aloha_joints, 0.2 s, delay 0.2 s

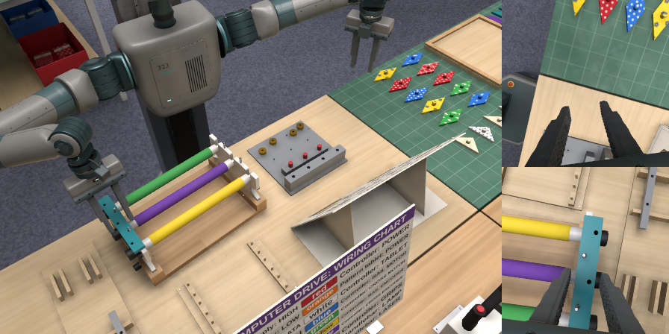R joints 107 67 -84 122 -83 95 47, 523 -356 1018, 24 4 -97, 16 -99 0, 44. L joints 121 83 -89 117 110 -116 -21, 397 498 1060, 0 0 -100, 87 50 0, 45. Torso joints 599. Base. Camera 1224 -318 1902, -58 28 -76, 49 87 -6
[2.118, 1.442, -1.552, 2.040, 1.912, -2.032, -0.371, 0.35, 1.868, 1.173, -1.465, 2.126, -1.449, 1.655, 0.812, 0.34, 0.599, 0.000, 0.000, 0.000]

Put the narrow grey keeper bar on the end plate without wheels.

[2.117, 1.443, -1.553, 2.040, 1.912, -2.031, -0.372, 0.35, 1.904, 1.135, -1.439, 2.030, -1.416, 1.710, 0.763, 0.37, 0.599, 0.000, 0.000, 0.000]
